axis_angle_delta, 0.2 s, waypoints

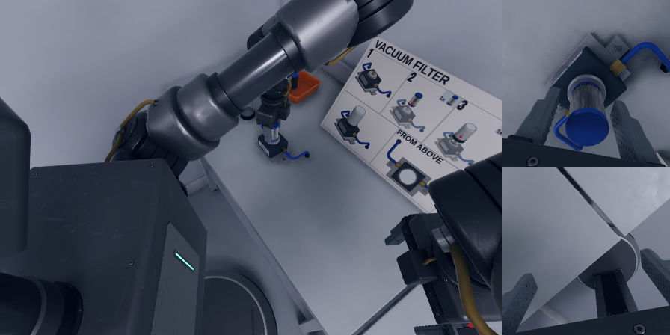R 454 43 1110, 0 0 -100, 0 -100 0, 110. L 299 505 934, 0 0 -100, 50 87 0, 55. Base. Camera 248 -18 1524, -3 56 -83, 100 -4 -6

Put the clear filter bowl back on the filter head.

right position: 0.0 0.0 0.0
left position: 0.1 -0.1 0.4; rotation: -0.51 0.33 -0.80 0.1
base: 0.0 0.0 0.0
